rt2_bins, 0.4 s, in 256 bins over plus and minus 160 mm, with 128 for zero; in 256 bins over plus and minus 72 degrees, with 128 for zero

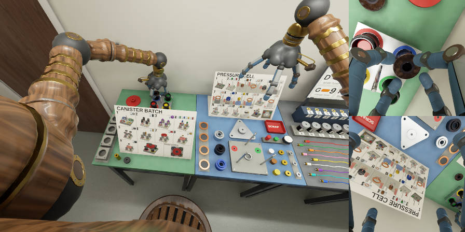R 751 -215 1236, 0 0 -100, 0 100 0, 195, tips 0 -110 179, 109 0 179, 0 109 179, -109 0 179. L 776 375 938, 3 19 -98, 13 97 19, 47, tips 0 29 173, 35 -6 177, -10 -38 177, -39 9 178. Base. Camera 108 23 1720, 54 18 -82, 31 -95 0

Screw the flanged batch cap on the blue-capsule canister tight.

0 128 128 128 128 128 128 0 128 128 128 128 128 128 128 128 128 128 128 128 128 129 131 128 128 139 174 128 134 130 130 131 129 133 128 129 128 124 128 128 128 128
